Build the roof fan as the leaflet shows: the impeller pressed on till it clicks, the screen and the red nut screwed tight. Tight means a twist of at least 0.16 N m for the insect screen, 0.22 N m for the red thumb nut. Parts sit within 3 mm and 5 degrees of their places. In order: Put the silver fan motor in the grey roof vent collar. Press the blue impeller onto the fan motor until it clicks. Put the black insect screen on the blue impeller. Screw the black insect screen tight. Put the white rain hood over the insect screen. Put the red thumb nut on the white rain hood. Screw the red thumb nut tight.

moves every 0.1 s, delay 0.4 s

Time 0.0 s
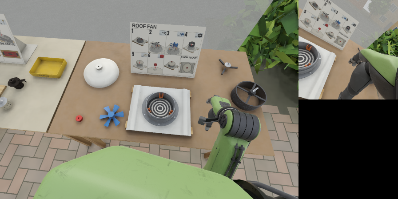C563 R556636306501600498524502597096t515488623i521606624m504606625r487607622e540634227

hold
B500500497
B500500489
B500500477
B500500465
B500500454
R501500499 B500500446
B500500438
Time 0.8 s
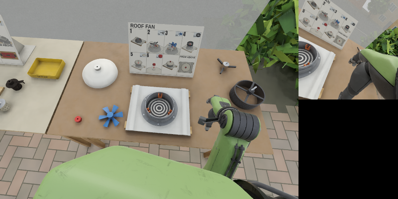C563 R556636306501600498524502597096t515488623i521606624m504606625r487607622e540634227

B500500431
B500500425
B500500422
B500500421
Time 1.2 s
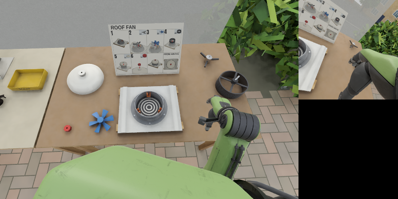C563 R557636306501600498524502597096t515488623i521606624m504606625r487607622e540634227

B500500421
B500500422
B500500425
B500500431
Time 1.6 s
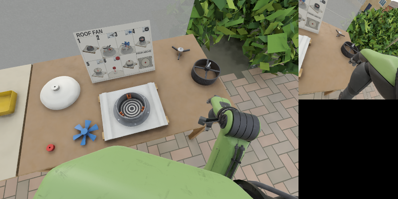C563 R556636306501600498524502597096t515488623i521606624m504606625r487607622e540634227

B500500438
B500500446
B500500455
B500500466
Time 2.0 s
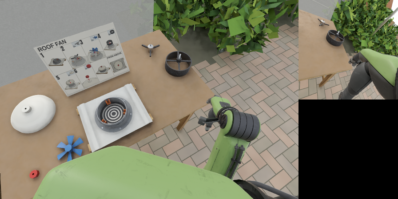C563 R556636306501600498524502597096t515488623i521606624m504606625r487607622e540634227

B500500477
B500500488
R499500501 B504500496
B515500500
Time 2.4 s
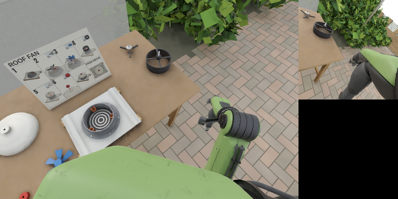C563 R556636306501600498524502597096t515488623i521606624m504606625r487607622e540634227

B529500501
B542500501
B552500501
B559500501
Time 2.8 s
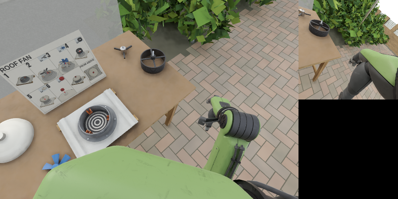C563 R556635307501600498524501597096t515488623i521606624m504606625r487607622e540634229

B561500501
B559500501
B552500500
B543500500
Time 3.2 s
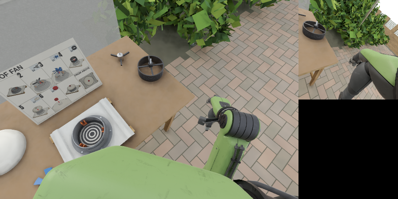C563 R556636306501600498524502597096t515488623i521606624m504606625r487607622e539634227

B530500500
B516500500
B505500502
B500500508
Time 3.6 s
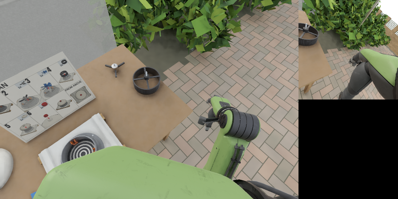C563 R556636306501600497524502597096t515488623i521606624m504606625r487607622e539634226

B499500517
B499500525
B500500533
B500500540
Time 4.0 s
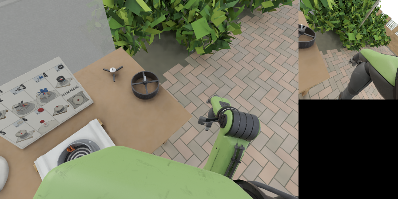C563 R556636306501600498524502597096t515488623i521606624m504606625r487607622e540634228

B500500548
B500500554
R499500501 B500500561
B500500566
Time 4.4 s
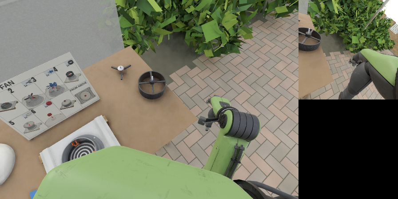C563 R556636306501600498524502597096t515488623i521606624m504606625r487607622e539634227

B500500571
B500500575
B500500578
B500500581
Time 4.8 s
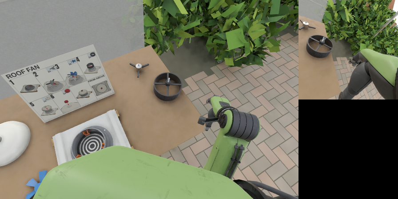C563 R556636307501600498524502597096t515488623i521606624m504606625r487607622e539634227

B500500583
B500500584
B500500585
B500500584
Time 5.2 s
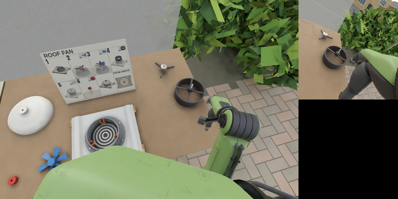C563 R556636307501600498524502597096t515488623i521606624m504606625r487607622e539634227

B500500582
B500500580
B500500578
B500500573
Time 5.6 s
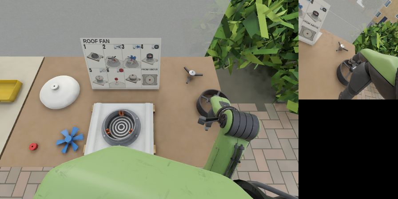C563 R556636307501600498524502597096t515488623i521606624m504606625r487607622e539634227

B500500568
B500500563
B500500558
B500500551
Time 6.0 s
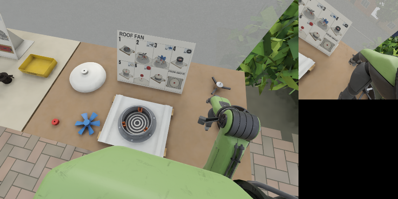C563 R556636306501600498524502597096t515488623i521606624m504606625r487607622e539634227

B500500544
B500500537
R500500499 B500500529
B500500521
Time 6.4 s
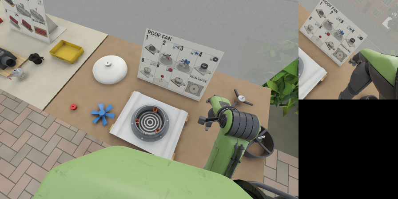C563 R556636306501600498524502597096t515488623i521606624m504606625r487607622e539634227

B500500512
hold
hold
B500500500
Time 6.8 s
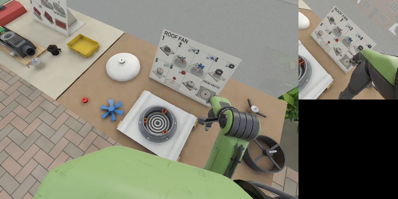C563 R556636306501600498524502597096t515488623i521606624m504606625r487607622e540634227

hold
Ri501500500r500489501
Ri502500500m501500500r500458494
Rm502500500r502436467
Ri502500500m502500500r503448447
Rr502477457
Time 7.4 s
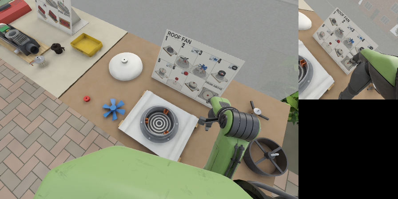C563 R556636306501600498524502597096t515488623i521606624m504606625r487606622e539634227

Rr501496478
Rr500499493
Rt500501500i500499500m500499500r500500495
R505500501500502500500t500509501i500488501m500491500
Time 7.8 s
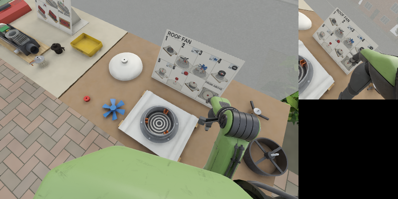C563 R556636306501600498524502597096t515488623i523605624m506606625r490540581e539634227

R512500502500506500500t500511501i500485501m500488500
R519500503500509500500t500513501m500488500
R523499504500511500500t500506500m500495500
R527498505500513500500t500504500m500495500
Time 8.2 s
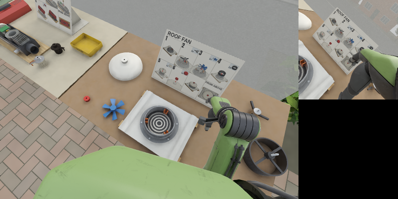C563 R556636306501600498524502597096t515489623i524604625m506606625r490539567e540634227

R530497506500514500500t500506500i500497500m500497500r500500499
R532496506500515500500t500501500i499500500
R535497507500517500500i500501500
R538498508501518500500
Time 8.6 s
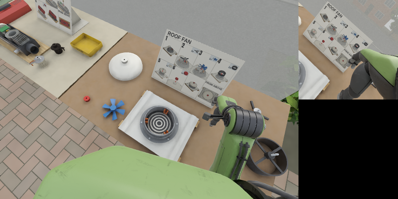C563 R565636308501600498538502593075t515502624i524590625m506593625r490540566e551633229

R540497508501519499500
R541497508500519499500
R542496509500519500500
R542497509500519500500
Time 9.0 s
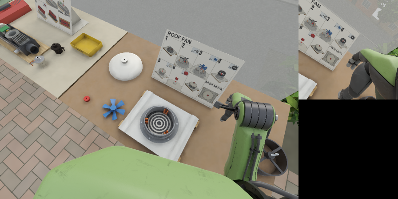C563 R579634311500600498559502581072t515504624i523590625m506590625r490540566e566630232

R542498508500518499500
R542498509500516499500
R542497510500515499500
R541496511500514500500
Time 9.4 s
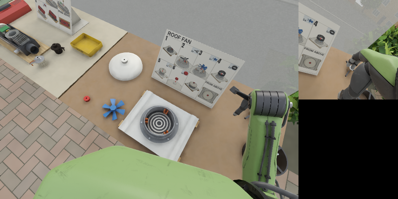C563 R596633315499600498579502561072t515503624i524590625m506590625r490540566e578624238

R540496511500512499500
R538497510500510499500
R536498510500508499500
R534498511501506499500
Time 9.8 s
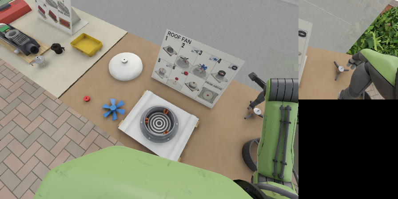C563 R614633320498600498591502541072t515503624i524590625m506590625r490540566e586618245

R532498511501505499500
R529498510500504500500
R525499508
R521499507500501499500
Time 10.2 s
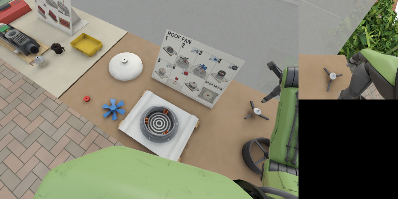C563 R629632325498600498596502527072t515503624i524590625m506590625r490540566e591612253

R518498506501501499500
R513497504
hold
R501499500500500500500
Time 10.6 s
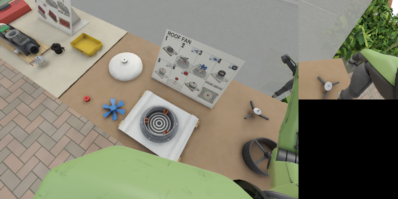C563 R641631329498600498597503523072t515503624i524590625m506590625r490540566e594608258

R499500499
hold
R500502499
R500506500e500506500
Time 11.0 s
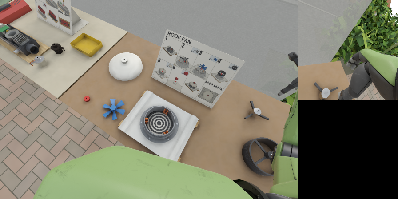C563 R646631331498600499598502522072t515503624i524590625m506590625r490540566e595606260

R500513500e500513500
R500519500e500519500
R500523500e499521500
R500525500e499522499
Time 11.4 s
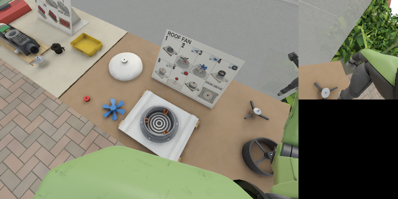C563 R646631331498600499598502522072t515503624i524590625m506590625r490540566e595607260

R499522501e499521500
R499520500e500521500
R500519500e500521500
R500520500e500521500
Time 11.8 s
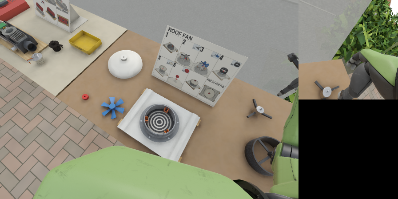C563 R646632331498600499598502522072t515503624i524590625m506590625r490540566e595608259

R500521500e500521500
R500521500e500521500
R500520500e500521500
R500521500e500521500
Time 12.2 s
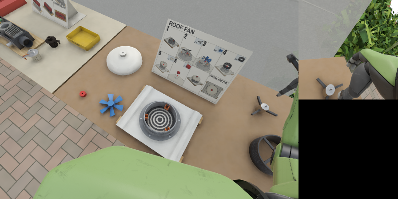C563 R646632331498600499598502522072t515503624i524590625m506590625r490540566e595608259

R500521500e500521500
R499521500e500521500
R499519500e500520500
R500519500e500520500
